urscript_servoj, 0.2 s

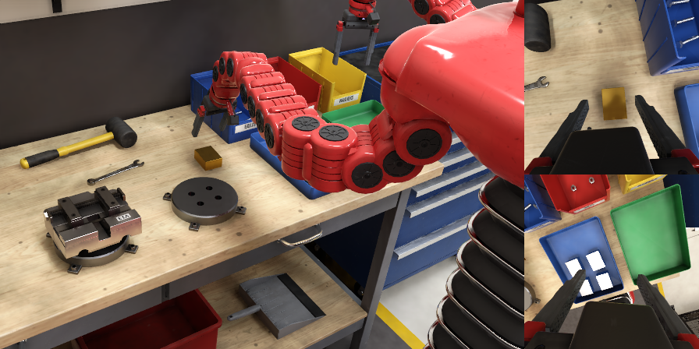R joints 48 36 -27 5 17 -40 39, 663 -209 288, 0 0 -100, -42 -91 0, 80. L joints 54 29 -35 0 -10 -22 14, 768 177 111, 42 -3 -91, -6 -100 0, 72. Torso joints 784. Camera -462 943 989, 64 -51 -57, -56 -82 9
servoj([0.8294, 0.6299, -0.4720, 0.0891, 0.3004, -0.6985, 0.6811]) # right
rq_move(0) # right
servoj([0.9360, 0.4981, -0.6049, 0.0060, -0.1703, -0.3797, 0.2357]) # left
rq_move(27) # left
set_torso([0.784])

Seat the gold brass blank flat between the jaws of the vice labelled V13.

servoj([0.9393, 0.4956, -0.6116, -0.0104, -0.1905, -0.3525, 0.2622]) # left
